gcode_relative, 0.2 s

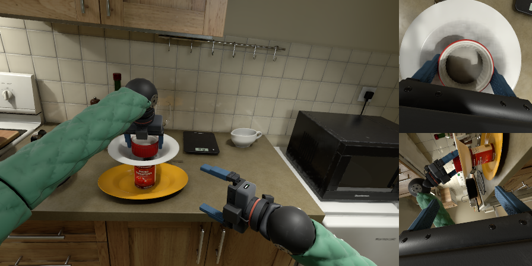R 789 223 172, 67 73 -10, -6 -8 -99, 110. L 1012 401 168, 39 0 -92, 0 -100 0, 89. Camera 350 313 538, 89 -12 -43, -8 -99 10

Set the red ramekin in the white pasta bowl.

T1 G91 G1 X0.0 Y0.0 Z0.0 A0.0 B0.0 C0.0 S110.0
T2 G91 G1 X-0.4 Y0.0 Z-4.2 A0.0 B0.0 C0.0 S79.4
